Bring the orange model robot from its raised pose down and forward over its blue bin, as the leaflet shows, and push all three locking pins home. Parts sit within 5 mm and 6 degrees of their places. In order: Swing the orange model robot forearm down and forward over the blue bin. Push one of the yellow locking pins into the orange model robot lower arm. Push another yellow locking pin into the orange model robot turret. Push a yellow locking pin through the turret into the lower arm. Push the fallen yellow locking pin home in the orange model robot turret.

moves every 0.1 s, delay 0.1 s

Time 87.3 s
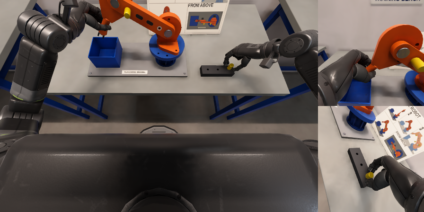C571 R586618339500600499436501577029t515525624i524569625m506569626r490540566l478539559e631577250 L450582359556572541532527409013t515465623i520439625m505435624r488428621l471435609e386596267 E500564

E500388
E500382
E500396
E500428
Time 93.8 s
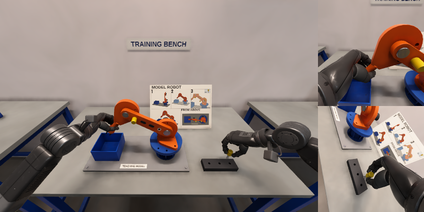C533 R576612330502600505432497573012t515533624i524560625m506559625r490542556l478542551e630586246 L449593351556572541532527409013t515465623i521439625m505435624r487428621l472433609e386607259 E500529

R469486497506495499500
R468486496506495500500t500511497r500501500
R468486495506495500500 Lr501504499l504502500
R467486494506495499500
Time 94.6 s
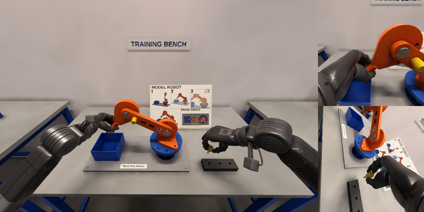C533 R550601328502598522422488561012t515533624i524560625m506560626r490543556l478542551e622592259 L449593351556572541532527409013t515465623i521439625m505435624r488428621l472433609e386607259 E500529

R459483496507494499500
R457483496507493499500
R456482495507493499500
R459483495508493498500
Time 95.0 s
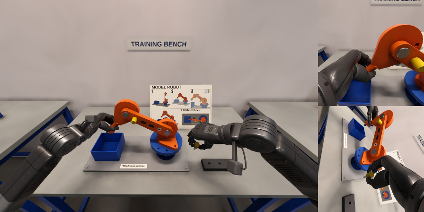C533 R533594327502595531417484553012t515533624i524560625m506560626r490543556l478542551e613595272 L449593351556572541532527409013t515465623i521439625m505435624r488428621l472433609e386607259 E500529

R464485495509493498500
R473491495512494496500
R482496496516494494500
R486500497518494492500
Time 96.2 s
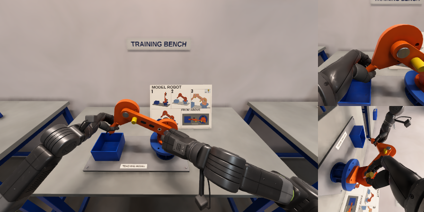C533 R512590327510556582403487520012t515533624i524560625m506560626r490543556l478542551e600601281 L449593351556572541532527409013t515465623i522439625m505435624r488428621l472433609e386607259 E500529

R489501500515495493500
R490501500515495493500
R491501500514495493500
R491502500514495493500 Lt505468484m499506499l502503500
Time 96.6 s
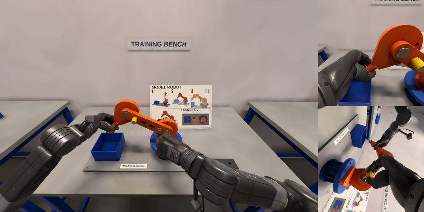C533 R507590327509538592401493512012t515533624i524560625m506560626r490543556l478542551e598603279 L449593351556572540531527409013t515465623i522439625m505435624r488428621l472433609e385607259 E500529

R492502500514495494500
R492501500513495494500
R493501500512496494500 Ll502504500
R492501500512496495500
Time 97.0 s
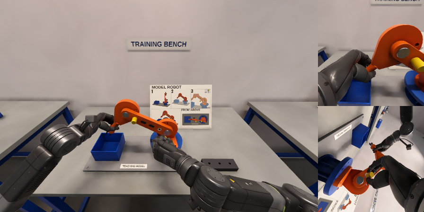C533 R503591328505520598400501505012t515533624i524560625m506560626r490543556l478542551e598605278 L449593351556572540531527409013t515465623i521439625m504435625r488428621l471434609e385607259 E500529

R492501500512496495500
R493501500512496495500 Ll503505499
R494501501511496495500
R496501500507497497500
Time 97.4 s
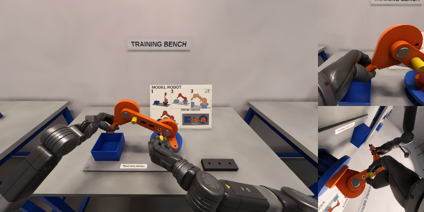C533 R500591328501504600400507500012t515533624i524560625m506560626r490543556l478542551e598607276 L449593351556572540531527409013t515465623i522439625m504435625r488428621l471434609e385607259 E500529

R498500500504499498500
hold
R500499499500500500500
R500499499
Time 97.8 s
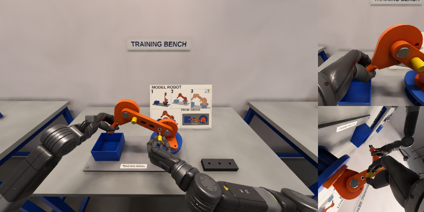C533 R499591328500501600400509500012t515533624i524560625m506560626r490543556l478542551e598607276 L449593351556572540531527409013t515465623i522439625m504435624r488428621l471435609e385607259 E500529

hold
hold
hold
hold
hold
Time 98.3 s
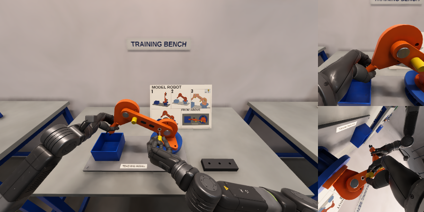C533 R499591328499501600400509499012t515533624i524560625m506560626r490543556l478542551e598607276 L449593351556572540531527409013t515465623i521439625m504435624r488428621l471435609e385607259 E500529

hold
R500499501
R500499504501500500500
R500500505
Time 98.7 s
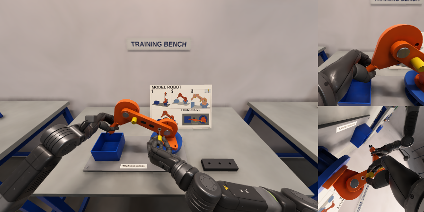C533 R499591329499501600400509499012t515533624i524560625m506560626r490543556l478542551e598607276 L449593351556572540531527409013t515465623i521439625m504435624r488428621l471435609e385607259 E500529

R500500505 L499499500
hold
Lm500506498l504505499
hold
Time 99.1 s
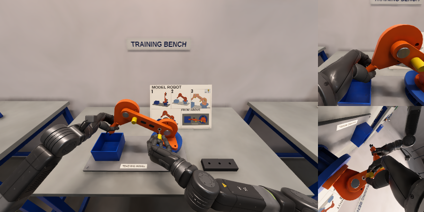C533 R500592331499500600400509499012t515533624i524560625m506560626r490543556l478542551e599607276 L449593351556572541531527409013t516465623i522439625m505435624r488428621l471435609e386607259 E500529

hold
hold
hold
hold
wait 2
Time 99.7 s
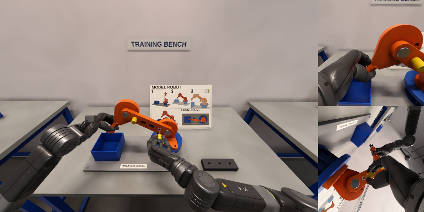C533 R500592331499500600400509499012t515533624i524560625m506560626r490543556l478542551e599607276 L449593351556572541531527409013t516465623i522439625m505435624r488428621l471435609e386607259 E500529

hold
hold
R501499500
R501498500
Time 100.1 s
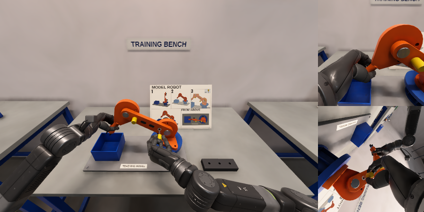C533 R500592331499500600400509499012t515533624i524560625m506560626r490543556l478542551e599607276 L449593351556572541531527409013t516465623i522439625m505435624r488428621l471435609e386607259 E500529

R501498501 L499499500
R500498502 L498499500
hold
R499498502 L498499499
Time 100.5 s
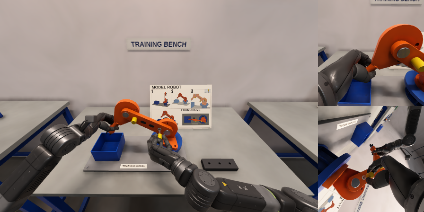C533 R500591331499500600400509499012t515533624i524560625m506560626r490543556l478542551e599606277 L449593351556572541531527409013t516465623i522439625m505435624r488428621l471435609e386607259 E500529

R499499502
R500499502
R500499502 L499500499l505504499
R500499502 L499500499499500500500
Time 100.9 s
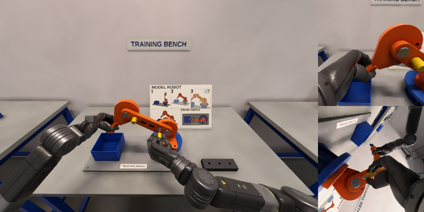C533 R500591332499500600400509499012t515533624i524560625m506560626r490543556l478542551e599606277 L449593351556572541531527409013t516465623i522439625m505435624r488428621l471435609e386607258 E500529

R500499501
hold
L498499500
hold
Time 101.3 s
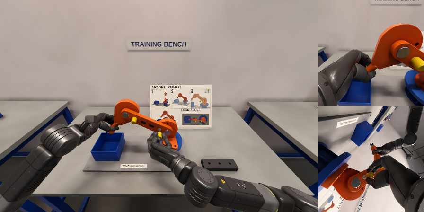C533 R500591333499500600400509499012t515533624i524560625m506560626r490543556l478542551e599606277 L449593351556573540531527409013t516465623i522439625m505435624r488428621l471435609e386607259 E500529

hold
hold
hold
hold
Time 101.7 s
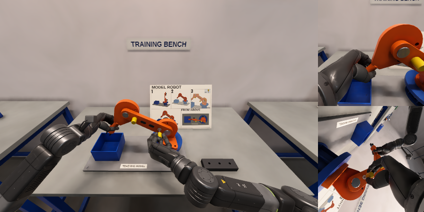C533 R500591333499500600400509499012t515533624i524560625m506560626r490543556l478542551e599606277 L449593351556573540531527409013t516465623i522439625m505435624r488428621l471435609e385607259 E500529

R500499501
R500499502
R500498504
R500498504 Lt504468484l506503499
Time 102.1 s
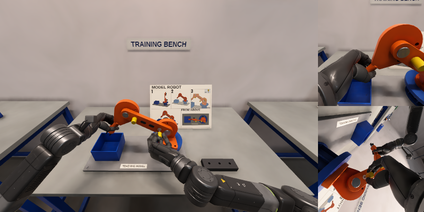C533 R500591334499500600400509499012t515533624i524560625m506560626r490543556l478542551e599606278 L449593351556573540531527409013t516465623i522439625m505435624r488428621l471435609e385607259 E500529

R500499504
R500499504
R500499504 Lr501503500l505502499
R500499503
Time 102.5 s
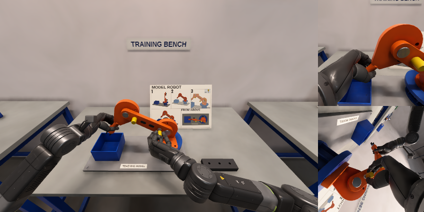C533 R500591336499500600400509499012t515533624i524560625m506560626r490543556l478542551e599605278 L449593351556573540531527409013t516465623i522439625m505435624r488428621l471435609e385607259 E500529

R500499503
R500498503
R500498503
hold
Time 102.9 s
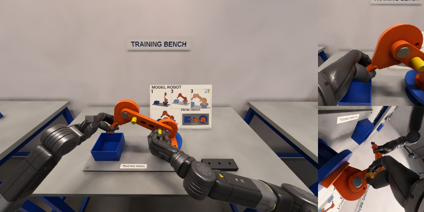C533 R500591337499500600400509499012t515533624i524561625m506560626r490543556l478542551e599605278 L449593351556573540531527409013t516465623i522439625m505435624r488428621l471434609e386607259 E500529

R500499501
hold
R500498500
hold
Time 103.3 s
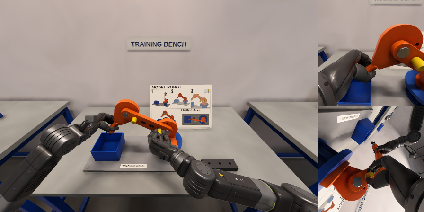C533 R500591337499500600400509499012t515533624i524561625m506560626r490543556l478542551e599604279 L449593351556573540531527409013t516465623i522439625m505435624r488428621l471434609e386607259 E500529

hold
R501499501 Lm499506497r500504499l506502500
R501499503t499510497
R501500504
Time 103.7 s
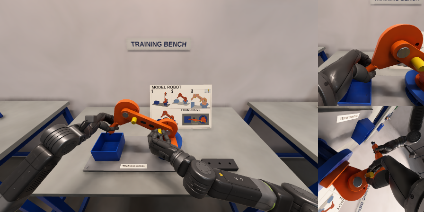C533 R500591338499500600400509499012t515533624i524561625m506560626r490543556l478542551e599604279 L449593351556573540531527409013t516465623i522439625m505435624r488428621l471434609e386607259 E500529

R500500503
R500500503
R500499504
R501499504
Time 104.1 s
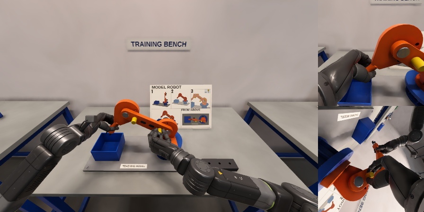C533 R500591340499500600400509499012t514533624i524561625m506560626r490543556l478542551e599604279 L449593351556573540531527409013t516465623i522439625m505435624r488428621l471434609e386607259 E500529

R501499503
R501499503
R501499504
R500499505
hold
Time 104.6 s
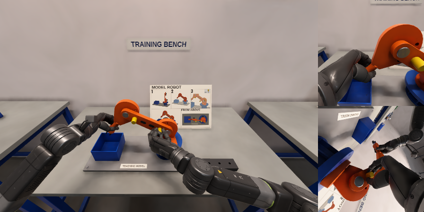C533 R500591340499500600400508499012t514533624i524561625m506560626r490543556l478542551e599604279 L449593351555573540531527409013t516465623i522439625m505435624r488428621l471434609e386607259 E500529

Rt501511496m500493497
Ll507501499
Rt501512496
Rt501515496i499493498m500492497
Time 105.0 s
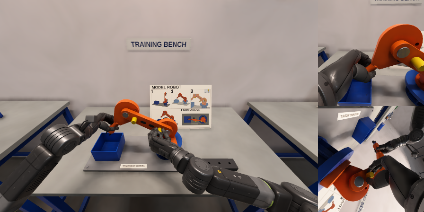C533 R500591340499500600400508499012t514533624i524561625m506560625r490543556l478542551e599604280 L449593352555573540531527409013t516465623i522439625m505435624r488428621l471434609e386607259 E500529

Rt501517495i499492498
Rm500491496
hold
Rt501516495
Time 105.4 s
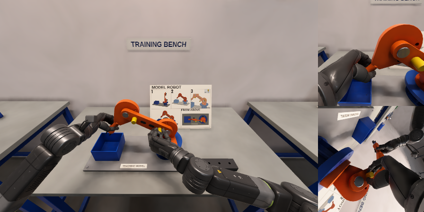C533 R500591340499500600400508499012t514533624i524560625m506559625r490543556l478542551e599604280 L449593352556573540531527409013t516465623i522439625m505435624r488428621l471434609e386607259 E500529

Rt501515495m500492497
Lt503468484l508500499
hold
Rt501514496i498494498m500493497
R501499504t501512496m500494497
R501499503i498495498 Lm499507498l508499500
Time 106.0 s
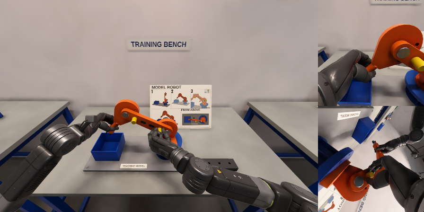C533 R500591340499500600400508499012t514533624i524560625m506560625r490543556l478542551e599604280 L449593352556573540531527409013t516465623i522439625m505435624r488428621l471434609e386607259 E500529

R501499502t501511497
R501500501i499494498
Rt501514496i499493498m500492497
Ri499492498
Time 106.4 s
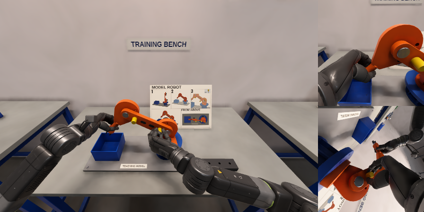C533 R500591340499500600400508499012t514533624i524561625m506560625r490543556l478542551e599604279 L449593351556573540531527409013t516465623i522439625m504435624r488428621l471433609e386607259 E500529

hold
R500500501t502513496i498493498m499492497
hold
Rt501507498i499496499m500496498
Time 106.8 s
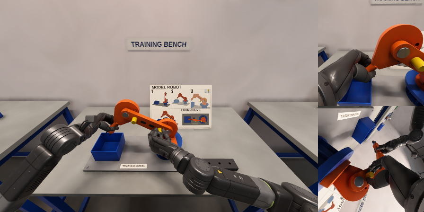C533 R500591340499500600400508499012t514533624i524560625m506560625r490543556l478542551e599604279 L449593351556573540531527409013t515465623i522439625m504435624r488428621l471433609e386607259 E500529

Rt500501500i500499500m501500500
Rt500499500i501501500m501501500
Rt500498500i500501500m500501500
Rt500498500i500502500m500502500
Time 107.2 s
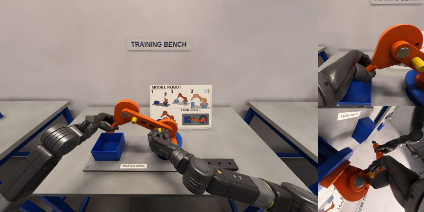C533 R500591340499500600400508499015t514532624i525562626m507562626r490543556l478542551e599604279 L449593351556573540531527409013t515465623i522439625m504435624r488428621l471433609e386607259 E500529

Rt500497500i500502500m500503500
Rt500491500i500508499m500509499r500499502l500499502
Rt501485500i500514499m500514499r500497504l500499503
Rt501483501i499512500m500510500r500498506l501497504
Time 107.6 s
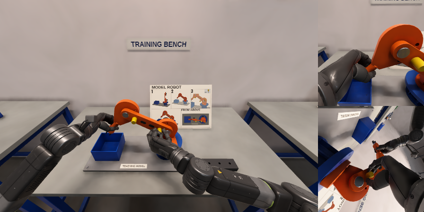C533 R500591340499500600400508499029t515526623i525570625m507570625r490542558l478541552e599604279 L449593351556573540531527409013t515465623i522439625m504435624r488428621l471433609e386607259 E500529

Rt501486500i499505500m500504500r500499505l501499505
Rt500490500i499499500r500500504
Rt500493500i500498500r500500504l500500503
Rt500496500r500500502
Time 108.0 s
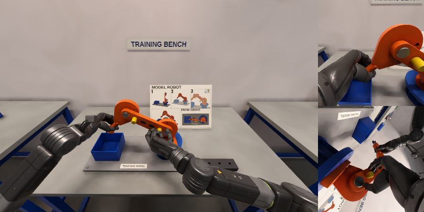C533 R500591340499500600400508499046t515514624i523574625m507575625r490540564l479539558e599604279 L449593351556573540531527409013t515465623i522439625m504435624r488428621l471433609e386607259 E500529

Rt500498501r500500502l500500502
Rt500500501
Rt500501501
Rt500502501
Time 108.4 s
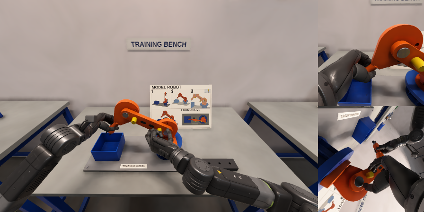C533 R500591340499500600400508499046t515514624i524574625m507575625r490540566l479539559e599604279 L449593351556573540531527409013t515465623i522439625m504435624r488428621l471433609e386607259 E500529

Rt500503500
R500499499t500504500
R500500497t500505500
R500500492500500500500
